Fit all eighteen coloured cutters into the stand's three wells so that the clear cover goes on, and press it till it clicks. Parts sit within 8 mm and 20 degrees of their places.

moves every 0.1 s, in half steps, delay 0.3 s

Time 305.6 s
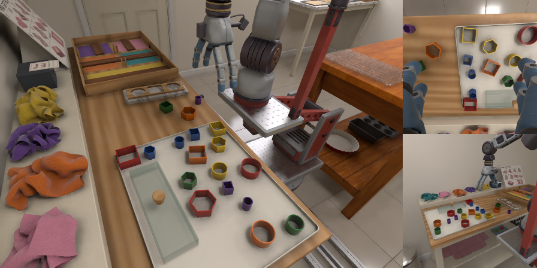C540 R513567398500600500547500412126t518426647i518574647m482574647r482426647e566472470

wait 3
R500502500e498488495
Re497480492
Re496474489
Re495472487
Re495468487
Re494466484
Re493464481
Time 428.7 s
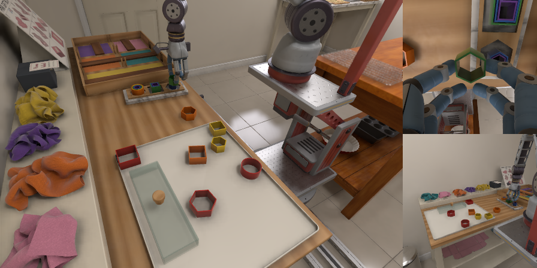C540 R481603465500600499460501591034t518476647i518526647m482511643r482487643e526457458

hold
R500504500
hold
hold
R497506496
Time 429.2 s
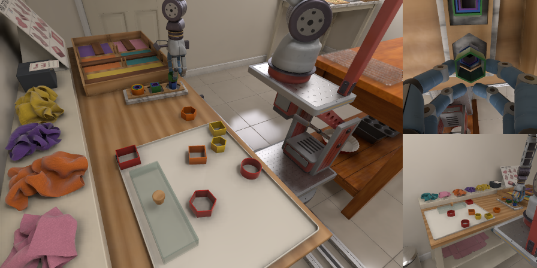C540 R480606475500600500463500593034t518476647i518526647m482511643r482487643e523460466

R495514496
R497516496
R500514500
R500508500
hold
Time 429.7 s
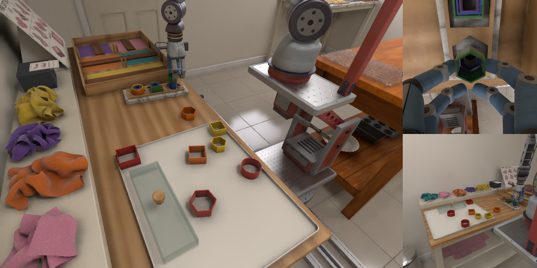C540 R479608474500600500463500593034t518476647i518526647m482511643r482487643e522461466

hold
R500510500
R500522500
R500528500
R500526500500502500500t500508498i500488497
R500520500t500503499i500496499
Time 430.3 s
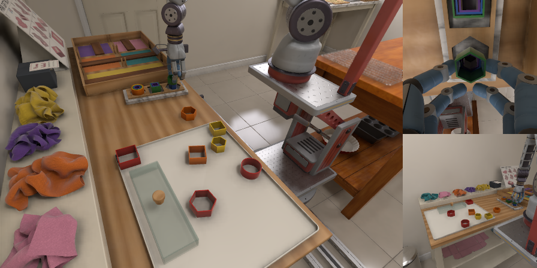C540 R479610474500600500463500593034t518476647i518526647m482511643r482487643e520462466

R500512500t500499500i500501500
R500504500m500501500r500499500
R500504500t500499500i500501500m500502500r500498500
R500502500t500499500
Rt500497500i500503500m500504500r500496500
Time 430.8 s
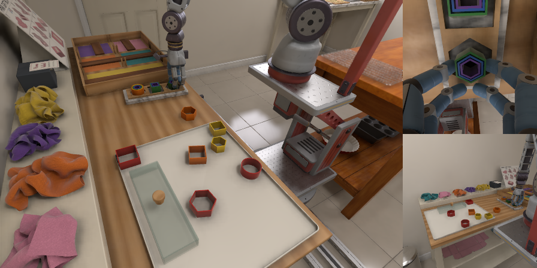C540 R479616474500600500464500593036t518475647i518527647m482511643r482487643e516466467

R500498500t500494500i500506500m500511502r500489502
R500494500t500499500i500501500m500509502r500492502
R500482500t500498500i500502500m500512503r500490503
R500470500t500496500i500504500m500512502r500490502
R503462493500496500500t500492500i500508500m500513501r500487501
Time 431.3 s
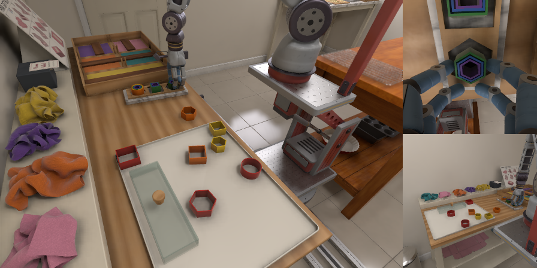C540 R479616474500600500464500593043t518471647i518531647m482516644r482482644e516467467

R510462483500488500500
R524474458500472500500t500497500i500503500m500506500
R538490432500456500500i500499500
R554498408501442498500
R562498394499434497500
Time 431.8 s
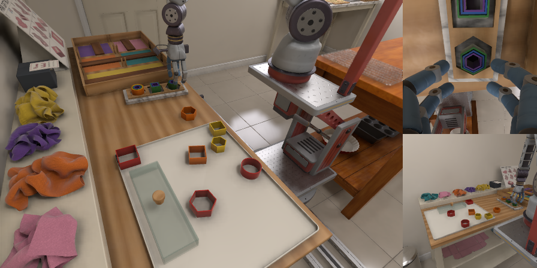C540 R480608472500600500460500592057t518464647i518538647m482534646r482466647e521461465

R565500389498430499500
R565500389498430499500
R565500389500428500500
R565500389500428500500
R567500390498430499500
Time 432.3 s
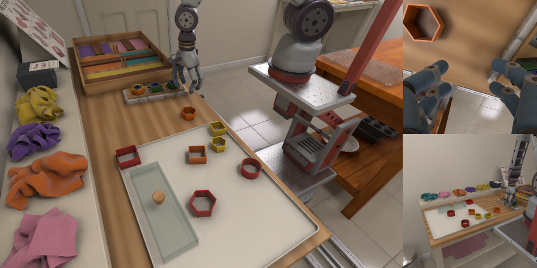C540 R494607449500600500420500559057t518464647i518537647m482536646r482464646e527456450

R564502391498430499500
R560500395498432499500
R555500404498438499500
R543504427498454499500
R525508452498472499500
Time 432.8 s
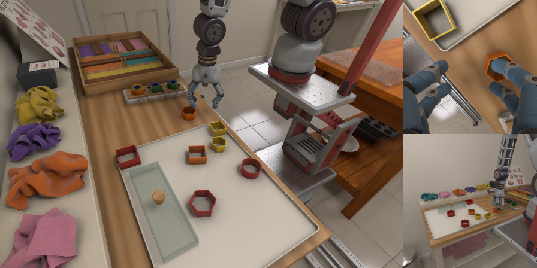C540 R511607420500600501400500498057t518464647i518537647m482536646r482464646e535453429

R511506476498488499500
hold
hold
hold
R503516499
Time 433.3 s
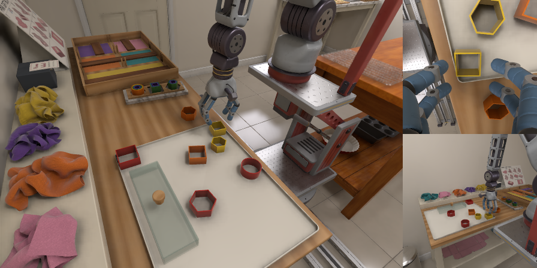C540 R520608403500600500407500463057t518464647i518537647m482536646r482464646e541454417

R504532500500504500500
R504544500
R504544502
R500534500
R500520500t500502500i500498500m500498500r500502500
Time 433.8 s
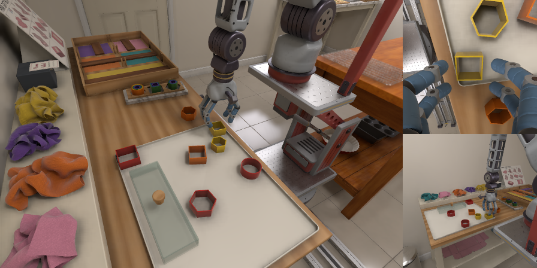C540 R521611403500600500407500464057t518464647i518537647m482536646r482464646e538456415

R500510500t500506500i500494500m500495500r500505500
R500506500t500509499i500491499m500492500r500508500
R500504500t500506499i500489499m500489500r500511500
Rt500505500i500495500m500495500r500505500
Rt500501500i500499500m500499500r500501500
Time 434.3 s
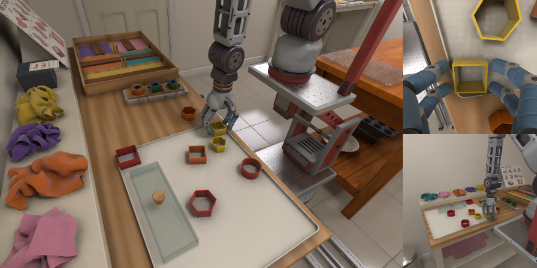C540 R521619403500600500407500464053t518466647i518535647m482535647r482465646e532463411

R500496500t500505499i500494498m500494498r500506498
R500484500t500508498i500488497m500488497r500512497
R499466502500502500500t500510497i500485496m500486496r500514496
R495442506500504500500i500486497m500487497
R484428515500510500500
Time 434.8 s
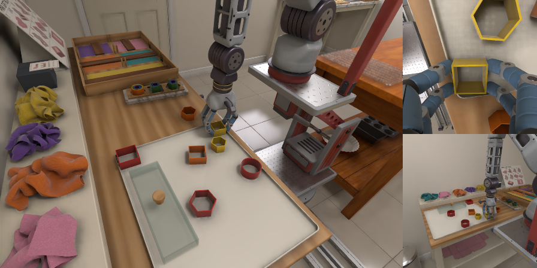C540 R521619403500600500407500464042t518471647i518529646m482529646r482471646e532463411

R461442537500526500500t500509498r500513497
R437468559501544498500
R422486578501556498500
R413494587500562500500
R407498591502564501500
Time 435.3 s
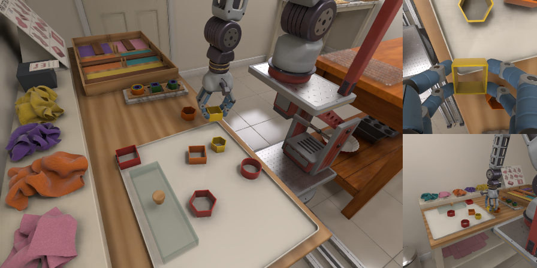C540 R515605409500600499403500478041t518472646i518529646m482529646r482472646e541452422

R405500590502564501500
R406500589502564501500
R408502589502566501500
R408502589502566501500
R409502590502564501500
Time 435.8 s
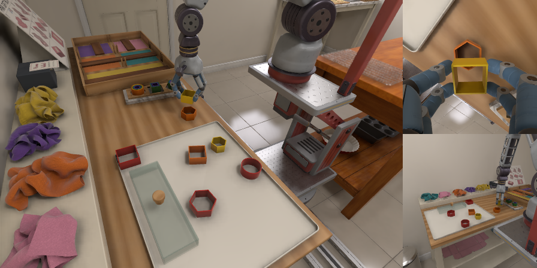C540 R492603432500600499406501534041t518472646i518529646m482529646r482472646e531454438

R408500589502564501500
R408498588502562501500
R423500575502552501500
R443504557502540501500
R468512531500522500500
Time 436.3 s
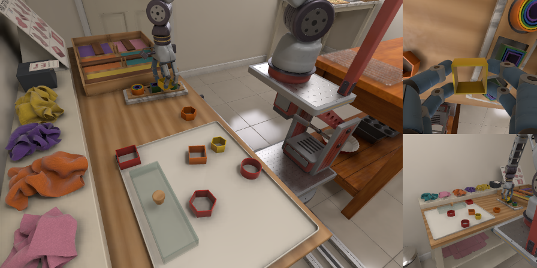C540 R468604455501600500441501581041t518472646i518529646m482529646r482472646e520461453

R485518513499510502500
hold
R500504500
R500500500502498501500
hold
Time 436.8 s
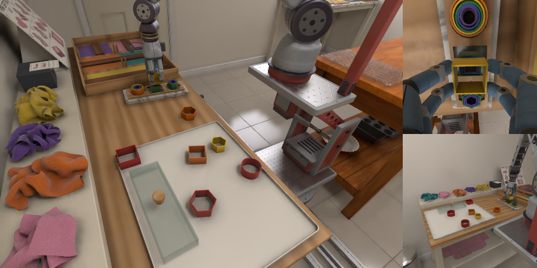C540 R457606466501600499464501593041t518472646i518529646m482529646r482472646e514468460

hold
R497506496
R495512496500498500500
R495516497
R498514499
